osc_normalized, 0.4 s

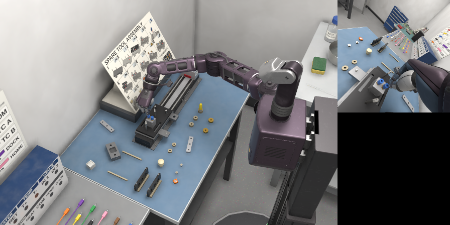R 570 -225 994, 0 0 -100, 27 96 0, 0, tips 10 37 104, 14 43 105, 5 38 53, -9 35 48, -18 35 43. Base. Camera 199 943 2391, 15 -64 -75, -98 -21 -2

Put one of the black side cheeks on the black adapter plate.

[-0.020, 0.031, 0.004, 0.001, 0.000, -0.042, 1.00, -0.002, 0.015, -0.001, 0.005, -0.020, -0.005, 0.000, -0.001, -0.001, 0.001, 0.006, 0.001, -0.003, 0.011, -0.002, 0.000, 0.000, 0.000]
